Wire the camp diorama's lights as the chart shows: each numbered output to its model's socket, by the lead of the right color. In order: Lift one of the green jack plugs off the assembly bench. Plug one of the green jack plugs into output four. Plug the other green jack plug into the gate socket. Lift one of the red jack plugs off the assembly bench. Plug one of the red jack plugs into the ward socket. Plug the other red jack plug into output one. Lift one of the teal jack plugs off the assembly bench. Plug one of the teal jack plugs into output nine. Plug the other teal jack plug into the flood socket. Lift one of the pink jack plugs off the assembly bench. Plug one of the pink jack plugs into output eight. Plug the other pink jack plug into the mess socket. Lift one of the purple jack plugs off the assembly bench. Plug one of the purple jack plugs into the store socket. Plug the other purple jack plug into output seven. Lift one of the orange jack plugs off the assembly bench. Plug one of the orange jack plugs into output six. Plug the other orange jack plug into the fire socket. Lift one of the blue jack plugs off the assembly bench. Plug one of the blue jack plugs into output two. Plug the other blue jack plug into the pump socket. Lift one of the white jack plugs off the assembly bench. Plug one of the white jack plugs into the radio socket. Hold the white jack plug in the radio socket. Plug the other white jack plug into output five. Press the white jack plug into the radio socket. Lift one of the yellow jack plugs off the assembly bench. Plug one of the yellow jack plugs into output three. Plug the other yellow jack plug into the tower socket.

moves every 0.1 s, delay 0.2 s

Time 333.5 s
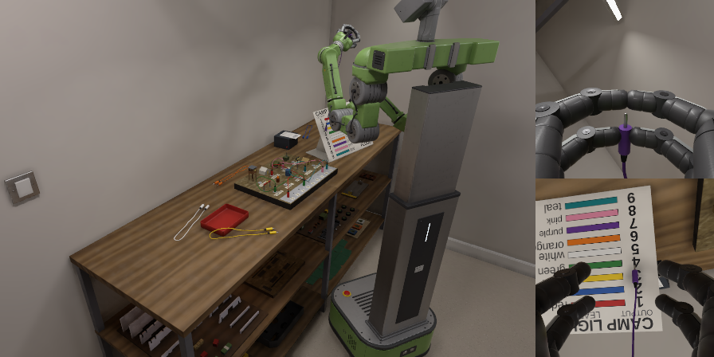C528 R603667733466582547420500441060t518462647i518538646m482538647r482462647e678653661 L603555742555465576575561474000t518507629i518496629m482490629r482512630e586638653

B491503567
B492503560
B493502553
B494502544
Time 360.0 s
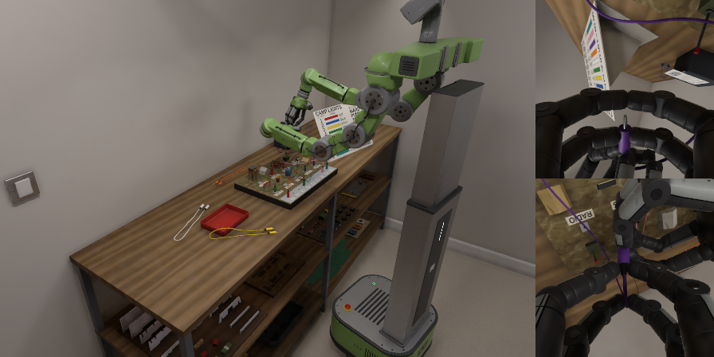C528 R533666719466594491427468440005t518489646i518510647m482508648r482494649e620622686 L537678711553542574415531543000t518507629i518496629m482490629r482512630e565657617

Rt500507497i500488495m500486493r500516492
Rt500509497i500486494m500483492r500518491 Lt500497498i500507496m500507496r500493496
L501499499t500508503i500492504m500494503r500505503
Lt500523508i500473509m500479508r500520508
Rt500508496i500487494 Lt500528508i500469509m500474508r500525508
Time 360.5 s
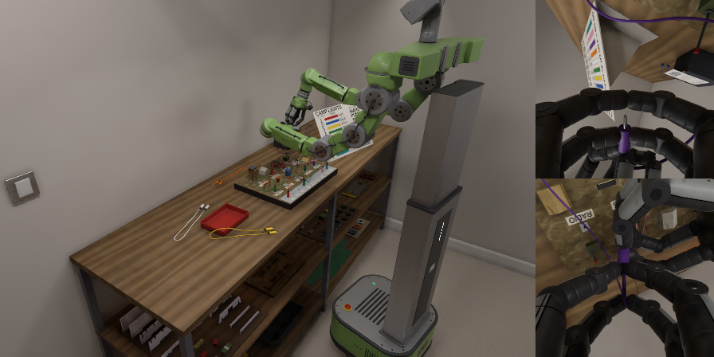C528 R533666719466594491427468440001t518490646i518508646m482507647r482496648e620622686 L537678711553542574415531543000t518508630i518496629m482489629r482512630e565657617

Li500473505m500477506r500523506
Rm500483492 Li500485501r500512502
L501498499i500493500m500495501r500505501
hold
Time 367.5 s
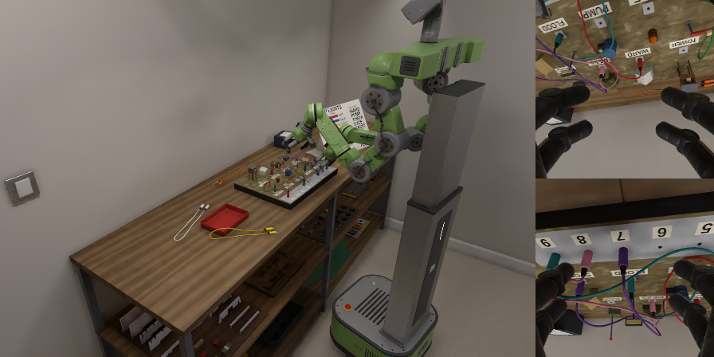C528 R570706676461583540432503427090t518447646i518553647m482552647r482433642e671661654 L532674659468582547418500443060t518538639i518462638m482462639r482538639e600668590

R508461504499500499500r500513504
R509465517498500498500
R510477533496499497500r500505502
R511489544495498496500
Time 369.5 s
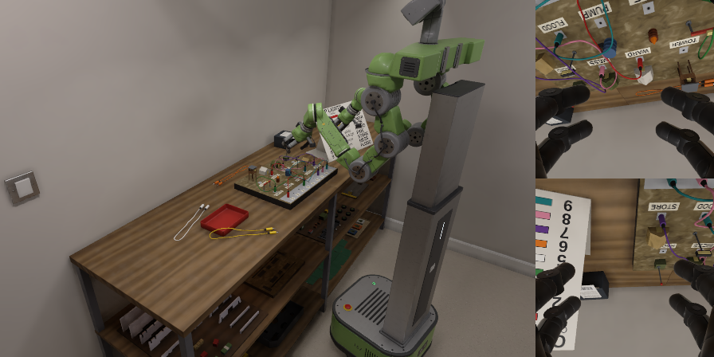C528 R589674715454582534442500419089t518447646i518553647m482552647r482447647e675656655 L532674660468582547418500443060t518538639i518462638m482462639r482538639e600668590

B496511459
B496514449
B495517441
B495519434
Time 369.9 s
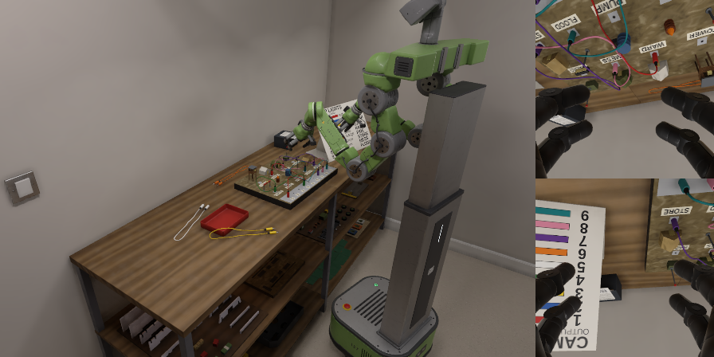C528 R597674717457582537435500424089t518447646i518553647m482552647r482447647e678656650 L536674667472582549413500450060t518538639i518462638m482462639r482538639e597668592

B495520428
B494521424
B494521421
B494521420
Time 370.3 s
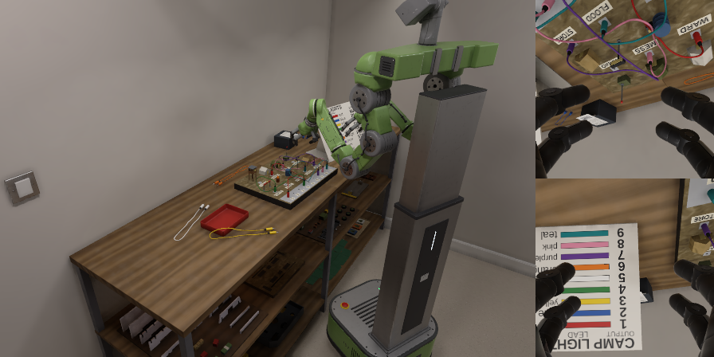C528 R616674719465582545421500438089t518447646i518553647m482552647r482447647e681656638 L546674682482582554405500468060t518538639i518462638m482462639r482538639e591668597

B494522421
B494522423
B494520426
B495518432
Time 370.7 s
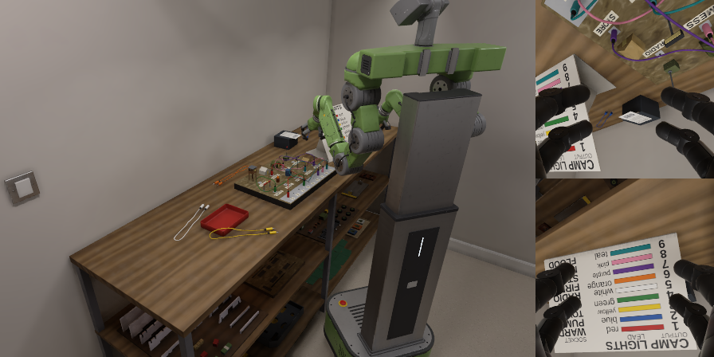C528 R639674717476582552409500459089t518447646i518553647m482552647r482447647e683656623 L562674698495582556400500491060t518538639i518462638m482462639r482538639e586668604

B495517438
B496515446
B496513454
B497510464
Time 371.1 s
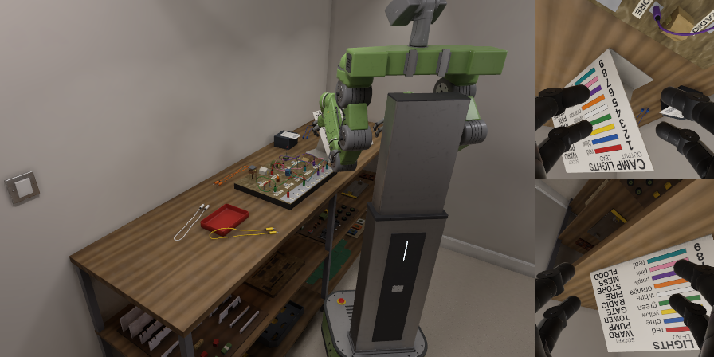C528 R657674711488582556402500478089t518447646i518553647m482552647r482447647e682656609 L578674708507582556401500512060t518538639i518462638m482462639r482538639e582668611

B497507474
B499504485
hold
hold
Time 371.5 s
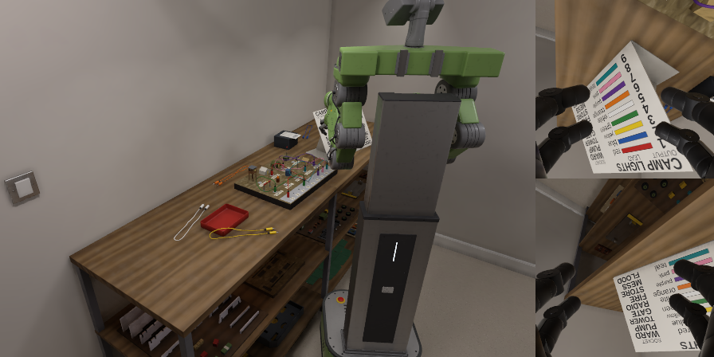C528 R667674706494582557401500490089t518447646i518553647m482552647r482447647e680656602 L588674712513582555403500523060t518538639i518462638m482462639r482538639e581668615

hold
hold
hold
hold
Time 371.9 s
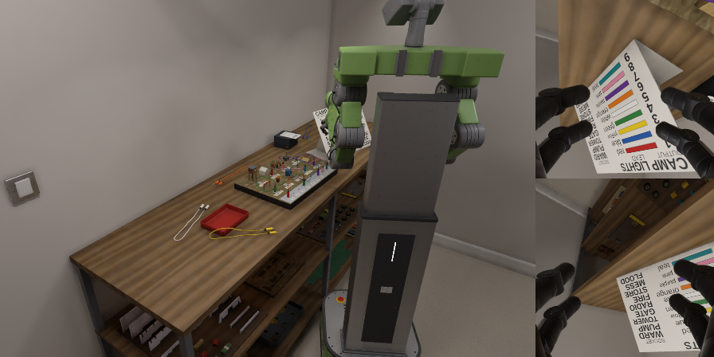C528 R668674706495582557400500491089t518447646i518553647m482552647r482447647e679656602 L589674712514582555403500524060t518538639i518462638m482462639r482538639e581668616

L487498502499491503500t500498499i500501499m500501499r500499499
L474497506498482505500
L468496507498478505500t500499499
L465496506498477504500t500500499
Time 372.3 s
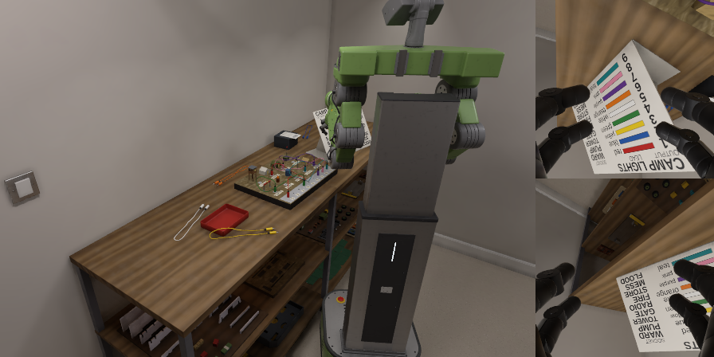C528 R668674706495582557400500491089t518447646i518553647m482552647r482447647e679656602 L586674713510583555402499519060t518538639i518462638m482462638r482538639e581668616

L463496504499476504500
L462496503499477504500
L462496501500477503500
L460496500500477502500
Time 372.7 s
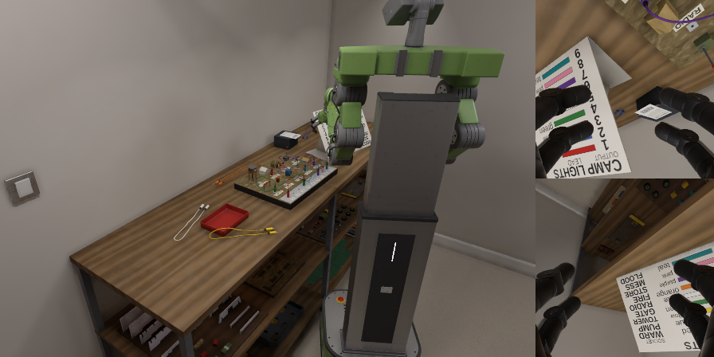C528 R668674706495582557400500491089t518447646i518553647m482552647r482447647e679656602 L571673716487584552401493486058t518537637i518463637m482463638r482537638e581666621

L459496500500477502500
L459497499500477502500
L458497497501477501500
L457496495501477501500
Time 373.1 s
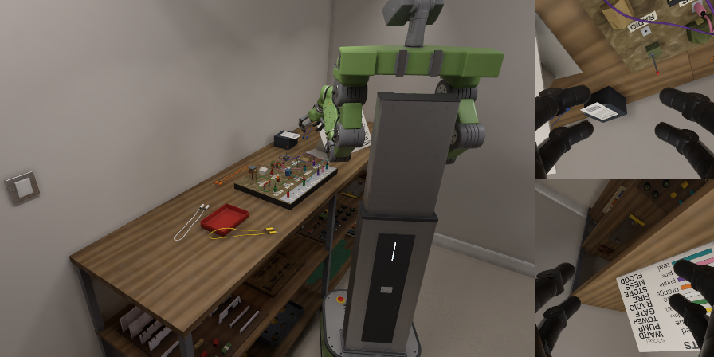C528 R668674706495582557400500491089t518447646i518553647m482552647r482447647e679656601 L553671716468584543412490454058t518537637i518463637m482463638r482537638e579664627

L456496493501476501500
L455497492501477501500e489495516
L454498490501477500500e487496515
L453499489501477500500e485494515
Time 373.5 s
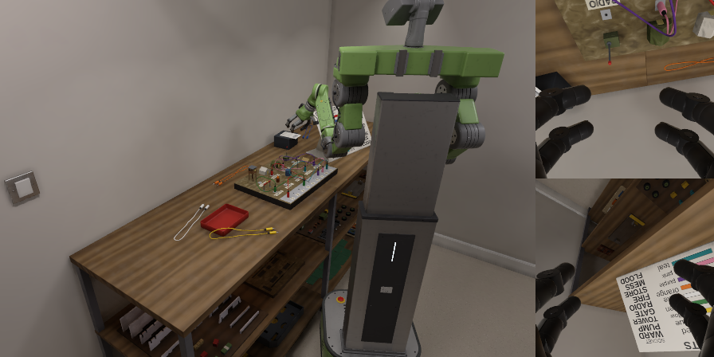C528 R668674706495582557400500491089t518447646i518553647m482552647r482447647e679656601 L534670714454584530433490427058t518537637i518463637m482463638r482537638e576662633

L452499488501477500500e483492514
L451499486502477500500e482491515
L451498484502477499500e479491514
L452498482502477499500
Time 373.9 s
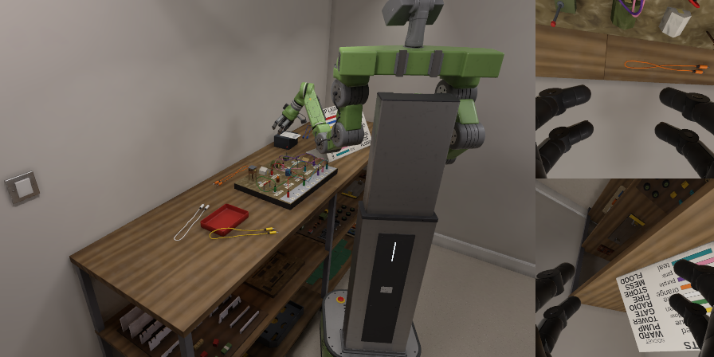C528 R668674706495582557400500491089t518447646i518553647m482552647r482447647e679656602 L513670709447584514461491408058t518537637i518463637m482463638r482537638e569659639

L451497479502478499500
L451496477502478499500
L452495476502478498500
L452495475502478498500
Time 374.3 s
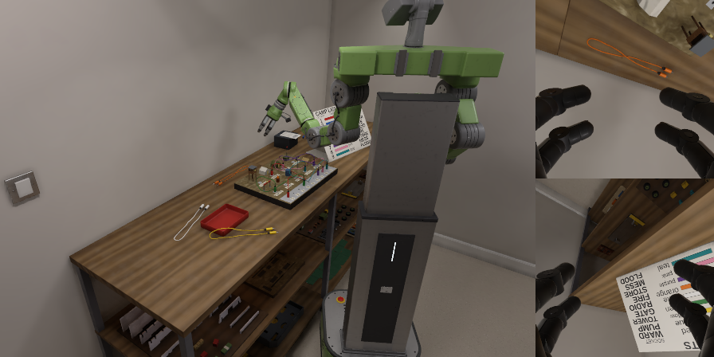C528 R668674706495582557400500491089t518447646i518553647m482552647r482447647e679656601 L492670701447585498495494400058t518537637i518463637m482463638r482537638e559654645

L453494473503479498500
L455493471503479497500
L457491469503479497500
L457488467504479496500
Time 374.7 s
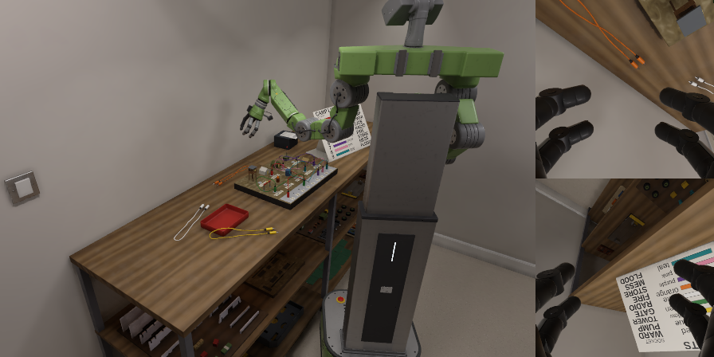C528 R668674706495582557400500491089t518447646i518553647m482552647r482447647e679656601 L471668690453587484527497404058t518537637i518463637m482463638r482537638e546646648

L459486466505479496500
L464485466505481496500
L479490478504488497500
L494495491
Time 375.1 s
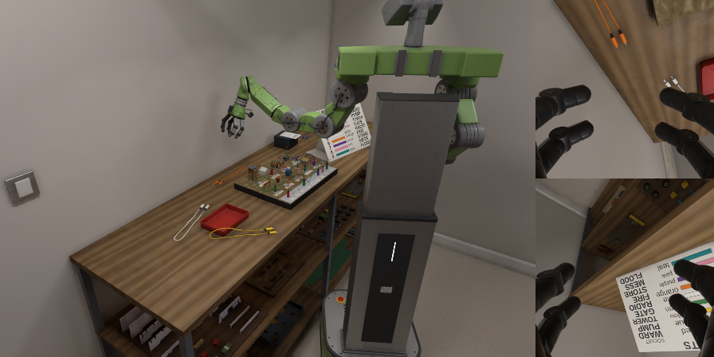C528 R667674706495582557400500491089t518447646i518553647m482552647r482447647e679656601 L452664677466591475556499417058t518537637i518463637m482463638r482537638e531634647

hold
hold
hold
hold
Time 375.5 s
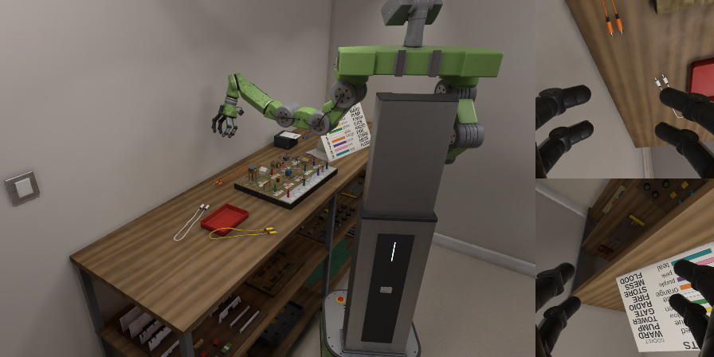C528 R667674706495582557400500491089t518447646i518553647m482552647r482447647e679656601 L447662671471592475565500424058t518537637i518463637m482463638r482537638e526629646

R500500498e500499500 L501501499e499505501
R500504498e500504500 L501504499e500508501
R501510499e500512501 L501509499e500512501
R502516500e500518502 L501515499e500517501
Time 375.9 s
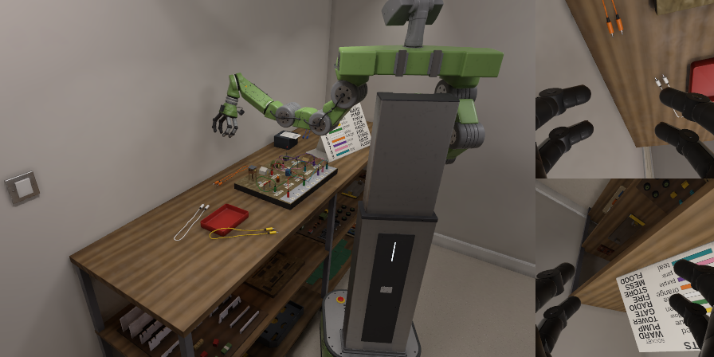C528 R668675706495582557400500491089t518447646i518553647m482552647r482447647e679656601 L447662671471592475565500424058t518537637i518463637m482463638r482537638e526630646

R502521500e500522501 L501520499e500522501
R501525499e500525500 L501524499e500525500
R500528498e500526499 L501528499e501527500
R500528499e500525499 L501528498e501526500
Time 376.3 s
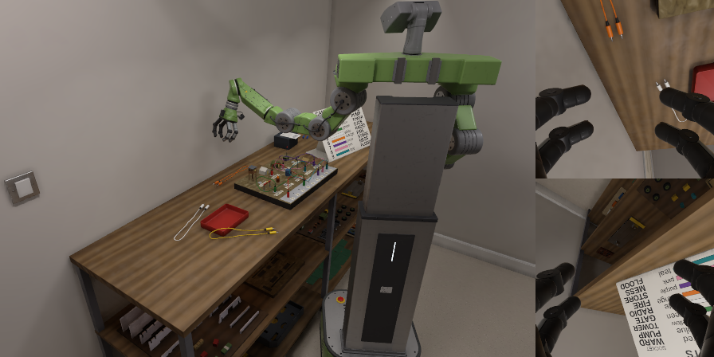C528 R668681706495582557400500491089t518447646i518553647m482552647r482447647e679663602 L447669671471592475565500424058t518537637i518463637m482463638r482537638e525637646

R501525499e500523500 L501524498e501524500
R501521499e500522501 L501520499e500522500
R501520498e500522501 L501520499e500522501
R501523499e500523500 L501522499e500523500
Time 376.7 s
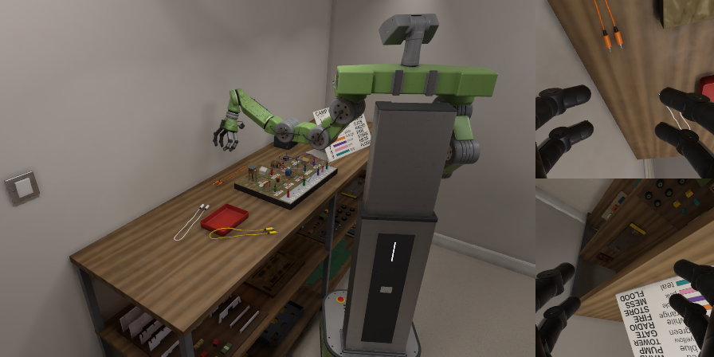C528 R667693706495582557400500491089t518447646i518553647m482552647r482447647e679674601 L447681671471592475564500424058t518537637i518463637m482463638r482537638e526648646

R501523499e500523500 L501522499e500523500
R501521499e500523501 L501521499e500522500
R501521499e500523501 L501521499e500522500
R501522499e500523500 L501521498e500523500
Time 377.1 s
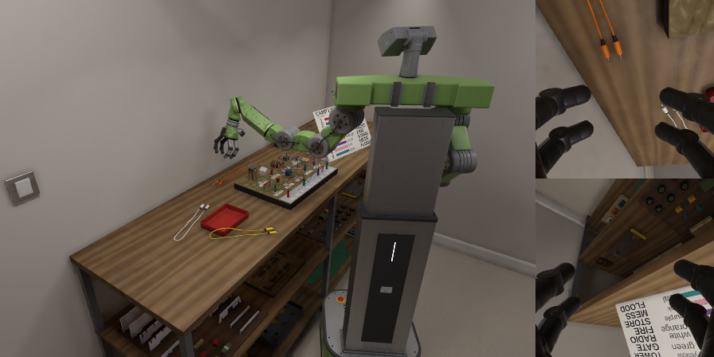C528 R668703706495582557400500491089t518447646i518553647m482552647r482447647e679684601 L447690671471592475564500424058t518537637i518463637m482463638r482537638e526658646

R501522499e500522500 L501521498e500522500
R501521499e500521501 L501519499e500521500
R501520499e500521501 L501519499e500521501
R501520499e500521501 L501519499e500521501
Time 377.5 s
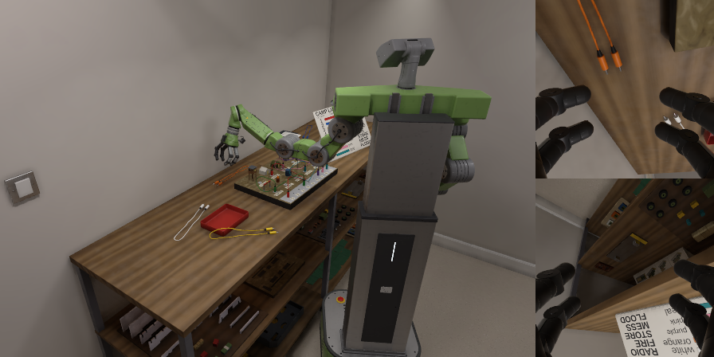C528 R668712706495582557400500491089t518447646i518553647m482552647r482447647e679694601 L447699671471592475564500424058t518537637i518463637m482463638r482537638e526668646

R501517499e500520501 L501517499e500519501
R501512499e500517502 L501511499e499515501
R501506499e500510502 L501505499
L501501499
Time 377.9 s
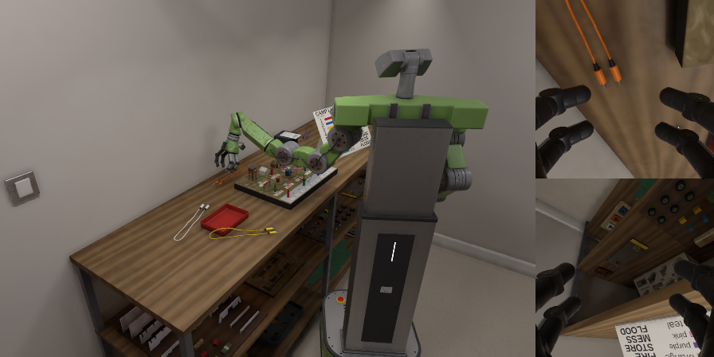C528 R668721706495582557400500491089t518447646i518553647m482552647r482447647e679703601 L447708671471592475565500424058t518537637i518463637m482463638r482537638e525677646

hold
hold
hold
hold
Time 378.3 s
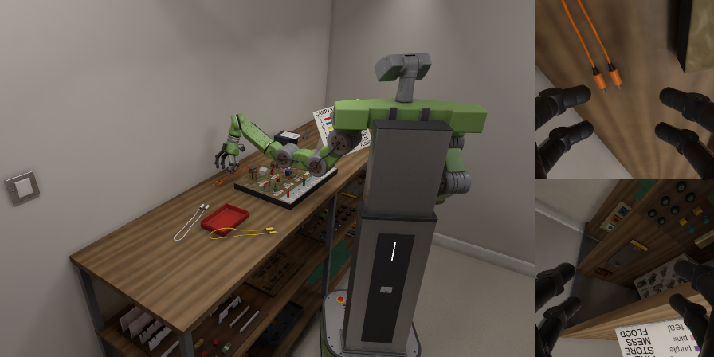C528 R668723706495582557400500491089t518447646i518553647m482552647r482447647e679705602 L447710671471592475565500424058t518537637i518463637m482463638r482537638e525679646

L492512488503501497500
L484525476506502494500
L482528473506503493500
L486525479505502494500
L493519488503501497500
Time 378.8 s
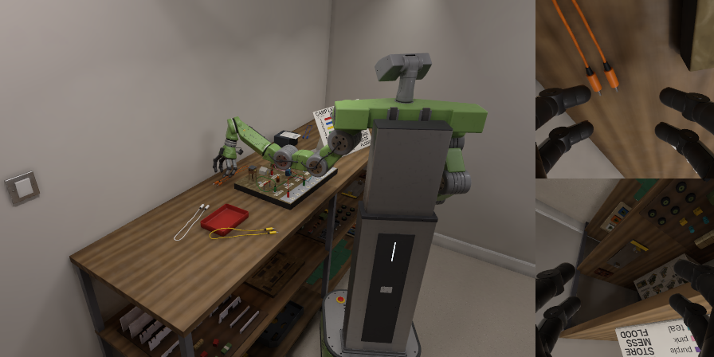C528 R668723706495582557400500491089t518447646i518553647m482552647r482447647e679705602 L444716667475594479563500423058t518537637i518463637m482463638r482537638e523680642

L498514497
L496508503
R501500499 L490505507
L486501508
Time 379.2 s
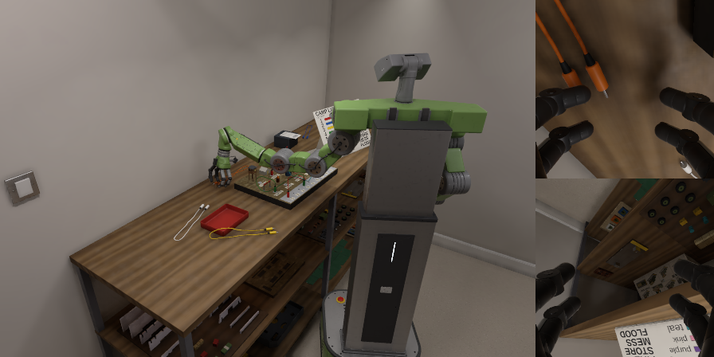C528 R668723706495582557400500491089t518447646i518553647m482552647r482447647e679705602 L439725661480597484562500421058t518537637i518463637m482463638r482537638e520682638

L487502508
L492499505
hold
hold
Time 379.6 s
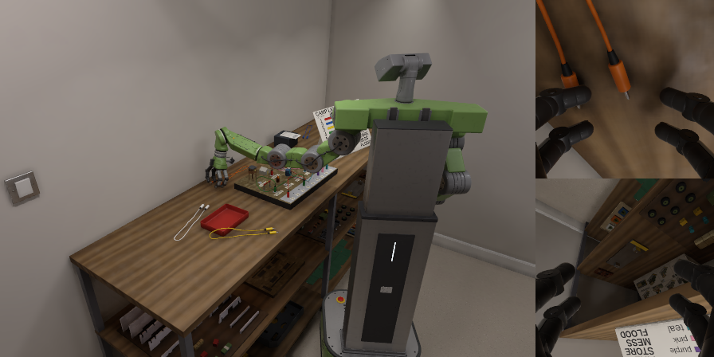C528 R668723706495582557400500491089t518447646i518553647m482552647r482447647e679705602 L434726665480597484562499421057t518537637i518464637m482463638r482537638e515676641

hold
L501499499
hold
hold
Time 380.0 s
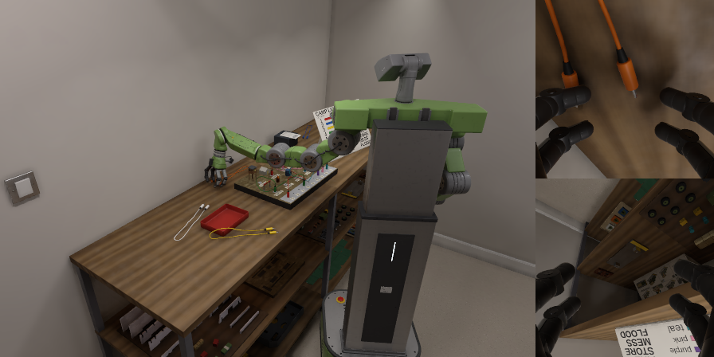C528 R668723706495582557400500491089t518447646i518553647m482552647r482447647e679705602 L434726665480597484562500421057t518537637i518463637m482463638r482537638e515676641

hold
hold
hold
L502500500t500496495i500505493m500505493r500495493
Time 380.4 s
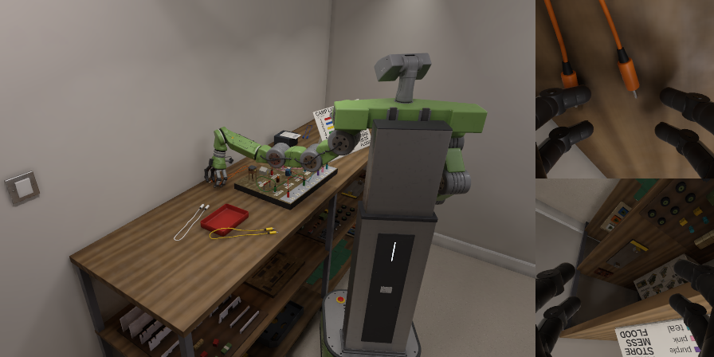C528 R667723706495582557400500491089t518447646i518553647m482552647r482447647e679705602 L433726665480597484562500421057t518537637i518463637m482463638r482537638e515676641

L504502501t500489493i500511493m500511493r500489493
L505503501t500489494i500511494m500511494r500489494
L505502501i500510498m500510498r500490498
L504503501i500505499m500506499r500494499
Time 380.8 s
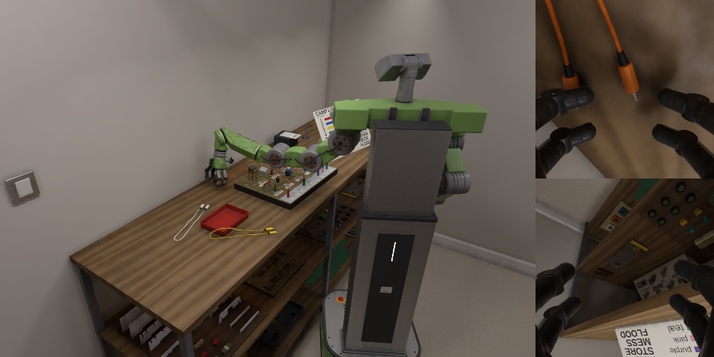C528 R668723706495582557400500491089t518447646i518553647m482552647r482447647e679705602 L434727666480597484562500421048t518532633i518468632m482468633r482532633e515677641

L504505500t500498500i500505500m500505500r500495500
L503506500t500497500i500504500m500505500r500496500
L502507499i500500501m500501500r500499500
L502507499t500496499i500502499m500503498r500497498
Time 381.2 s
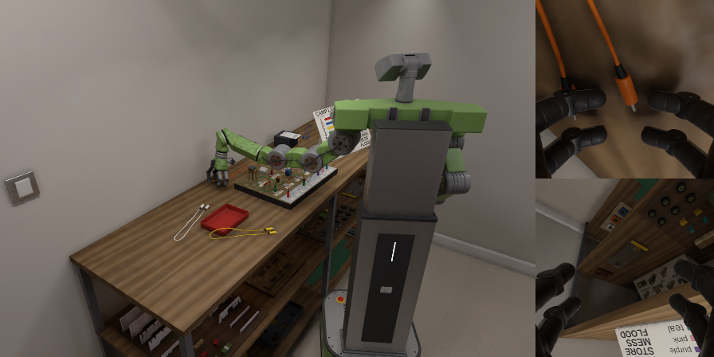C528 R668723706495582557400500491089t518447646i518553647m482552647r482447647e679705602 L435729667479597484562500421032t518525630i518477630m482477630r482523631e517678641

Lt500493497i500506497m500507496r500493496
L501506499t500491496i500510495m500511494r500488494
Li500509497m500510496
Lt500495499i500507499m500507498r500492498
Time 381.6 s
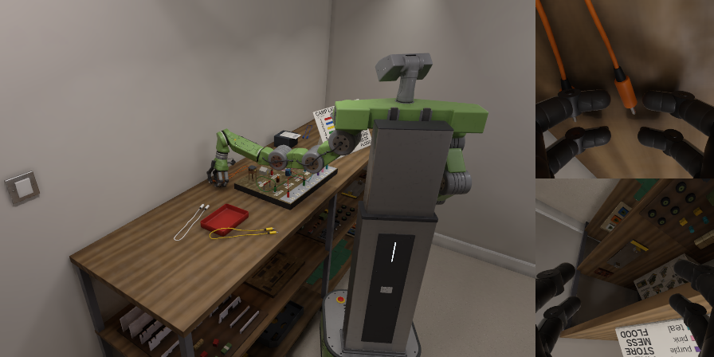C528 R668723706495582557400500491089t518447646i518553647m482552647r482447647e679705602 L436729667479597485562502421022t518520629i518482628m482482629r482519629e517679641

Lt500505505i500492505m500492505r500508505
Lt500507506i500490506
Lt500508506i500489506
L501502499t500504505i500494505m500499502r500501502
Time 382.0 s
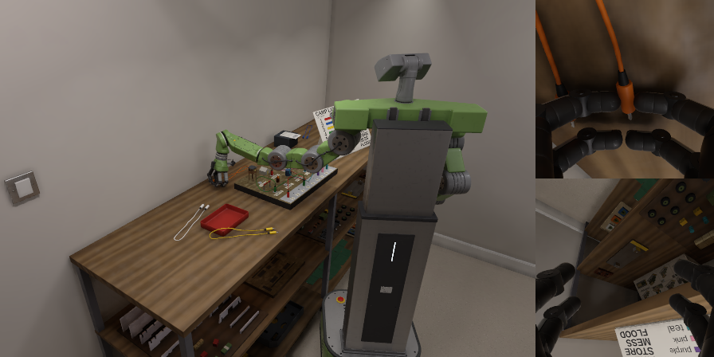C528 R668723706495582557400500491089t518447646i518553647m482552647r482447647e679705602 L435730667480597484562500421010t518514627i518488627m482490626r482510626e517679641

Lt500495502i500503502m500504501r500496501
Lt500494501i500504501r500495500
Li500505500m500505500r500495500
Lt500497500i500505500m500506500r500495500
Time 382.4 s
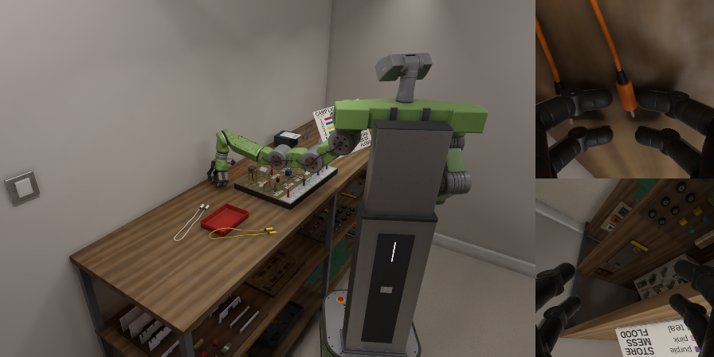C528 R668723706495582557400500491089t518447646i518553647m482552647r482447647e679705602 L436730667479597484562500421019t518517631i518482631m482483631r482517631e516678641

Lt500503501i500500501r500495500
Lm500505500r500495500
Lt500503501m500506500r500495500
Lt500502501i500499501m500506500r500495500
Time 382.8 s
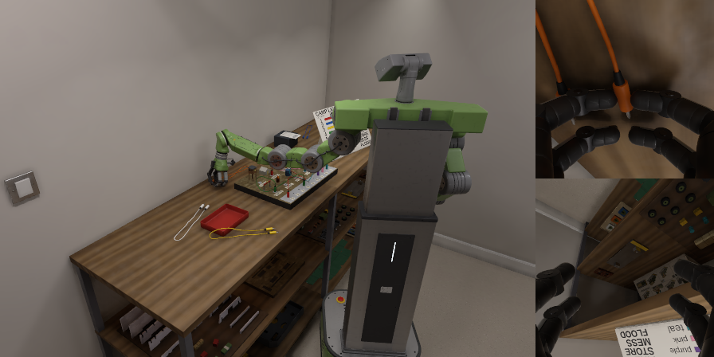C528 R668723706495582557400500491089t518447646i518553647m482552647r482447647e679705602 L435730667480597484562500421010t518512630i518486630m482489631r482511631e516678641

Lt500498500i500504499m500504497r500496497
Lt500495498i500508496m500507494r500493494
Lt500493496i500512494m500510491r500489491
L501501499t500494497i500510495r500490493
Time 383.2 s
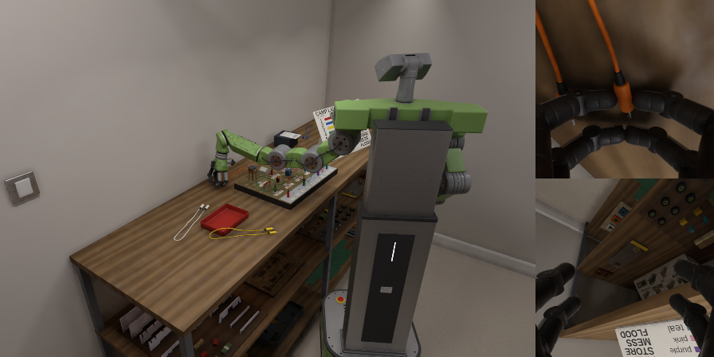C528 R668723706495582557400500491089t518447646i518553647m482552647r482447647e679705602 L435730667480597484562500421010t518513629i518486629m482494631r482507631e516678641

L501497499t500493498i500511496m500510494r500489494
L501494499
L501492499t500494498i500508497m500508496r500492496
L501491499t500497498i500505498m500505498r500495498
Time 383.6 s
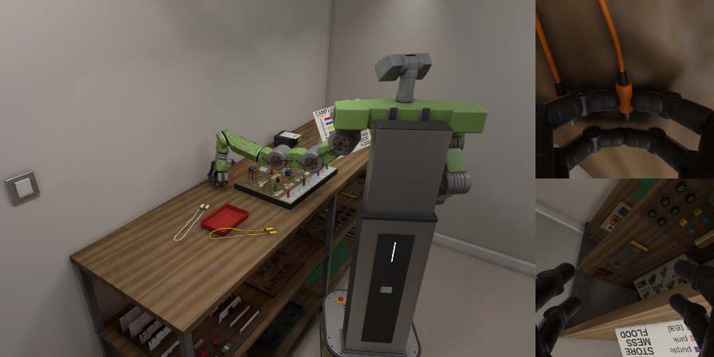C528 R668723706495582557400500491089t518447646i518553647m482552647r482447647e679705602 L436730667480597484562500421006t518511629i518489628m482495629r482505628e516679641

L501490499i500504498m500504498r500497498
L501489499t500497498
L501487499i500504498r500496498
L501490499
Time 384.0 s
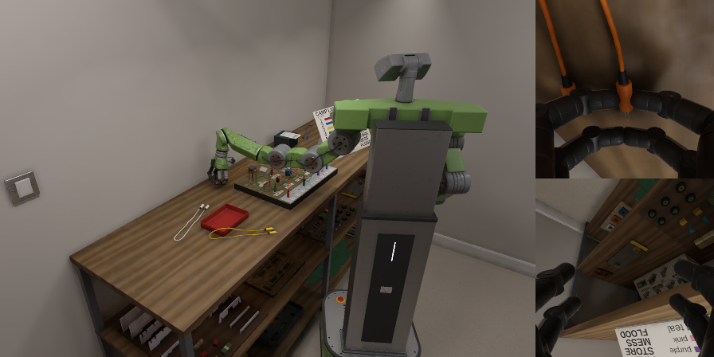C528 R668723706495582557400500491089t518447646i518553647m482552647r482447647e679705602 L436727667480597484562500421007t518512630i518488630m482494630r482506629e516677641

hold
hold
hold
hold
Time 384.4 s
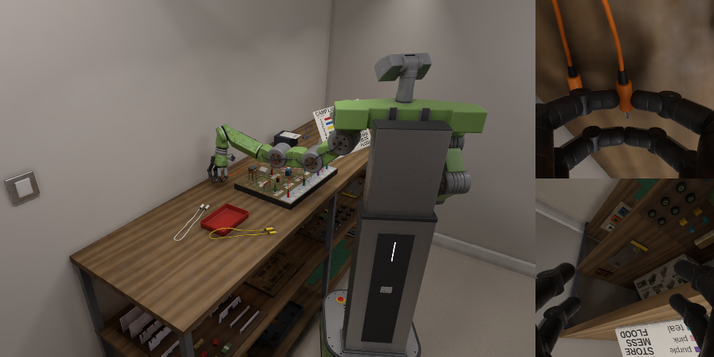C528 R668723706495582557400500491089t518447646i518553647m482552647r482447647e679705602 L436724667480597484562500421007t518511630i518488630m482494630r482506630e516676641

hold
L501498499
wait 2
L501498499
L501494500
L501489500
L501487499
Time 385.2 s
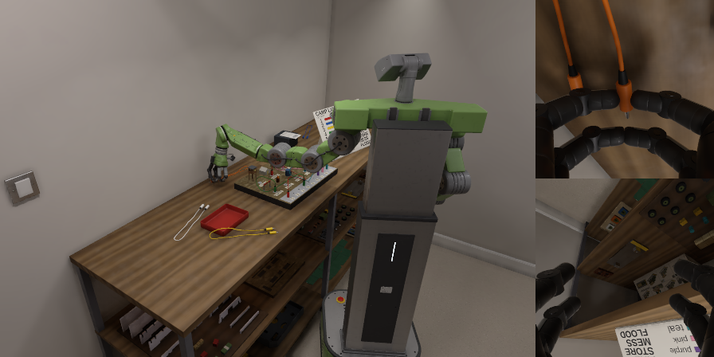C528 R668723706495582557400500491089t518447646i518553647m482552647r482447647e679705602 L436723667480597484562500421007t518511630i518488630m482494630r482506630e516676642

L501489498
L501493499
hold
hold
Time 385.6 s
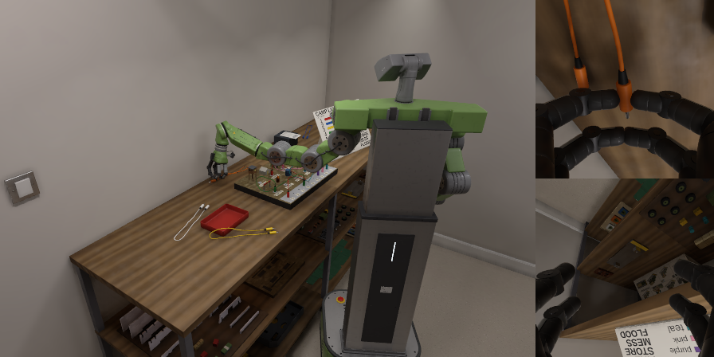C528 R668723706495582557400500491089t518447646i518553647m482552647r482447647e679705602 L435719667479597484562500421007t518511630i518488630m482494630r482506630e516674642

hold
hold
R501498499 L501497498
R501495499e500495500 L501493498e499496500
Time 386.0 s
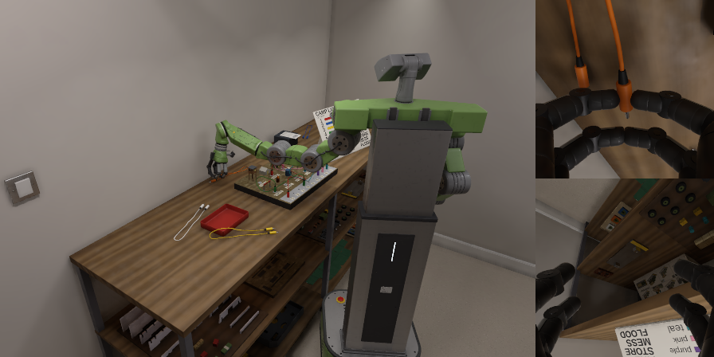C528 R668723706495582557400500491089t518447646i518553647m482552647r482447647e679705602 L435718667480597484562500421007t518511630i518488630m482494630r482506630e516673642

R501489499e500489500 L501488499e499491500
R501483499e500484500 L501483499e499484501
R501478499e500481501 L501478499e499480500
R501476499e500479502 L501475499e499478500
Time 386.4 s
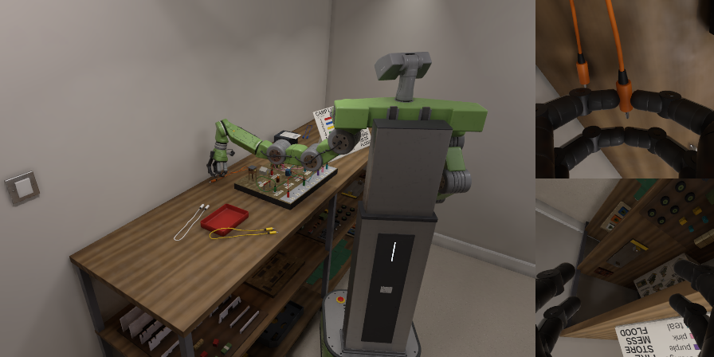C528 R668721706495582557400500491089t518447646i518553647m482552647r482447647e679703602 L435716667480597484562500421007t518511630i518488630m482494630r482506630e516671642

R501476499e500479502 L501475499e499477500
R501477499e500479501 L501476499e499477500
R501479499e500479500 L501477499e499478500
R501479499e500479500 L501478499e500479500
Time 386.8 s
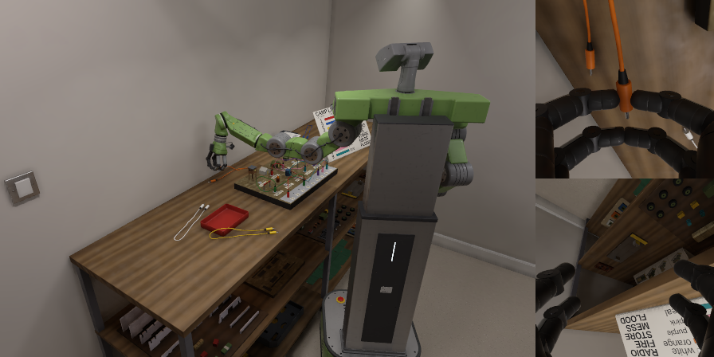C528 R668711706495582557400500491089t518447646i518553647m482552647r482447647e679694602 L435706667479597484562500421007t518511630i518488630m482494630r482506630e515662642

R501480499e500479500 L502480499e500480500
R501479499e500479500 L502479499e500479500
R501479499e500479500 L501477498e499478500
R501478499e500479501 L501476498e499478500
